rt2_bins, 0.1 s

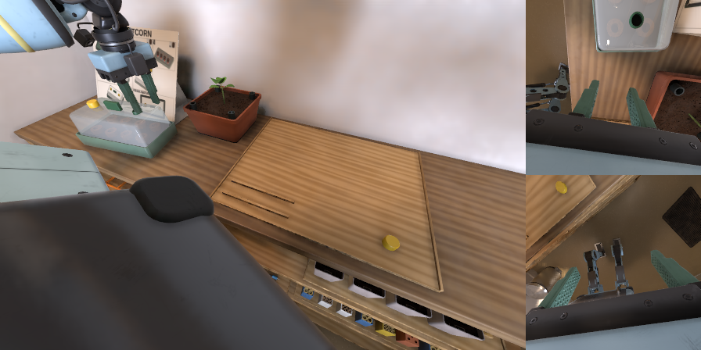R 339 -137 271, 0 0 -100, 0 -100 0, 110. L 304 596 174, 0 1 -100, 96 28 0, 44. Base. Head 46 48. Camera 194 57 408, 47 48 -74, 72 -70 0

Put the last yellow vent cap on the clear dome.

0 128 128 128 128 128 128 0 134 111 128 127 129 123 153 128 128 128 128 128
